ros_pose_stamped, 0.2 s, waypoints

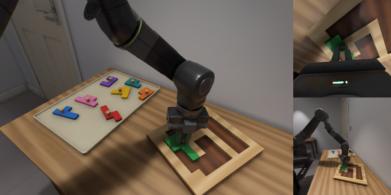R 549 -316 49, -1 3 -100, 48 -87 -3, 14. Base. Camera 151 -397 513, 71 37 -60, 45 -89 -2
pose: {position: {x: 0.5492, y: -0.3155, z: 0.0493}, orientation: {x: -0.968, y: -0.251, z: 0.000, w: 0.015}}
gripper: {position: 0.0143}
base: {forward: 0.0000, left: 0.0000, turn_left: 0.000}

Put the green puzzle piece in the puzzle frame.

pose: {position: {x: 0.5511, y: -0.3131, z: 0.0453}, orientation: {x: -0.968, y: -0.251, z: -0.004, w: 0.003}}
gripper: {position: 0.0004}
base: {forward: -0.0001, left: -0.0003, turn_left: 0.000}
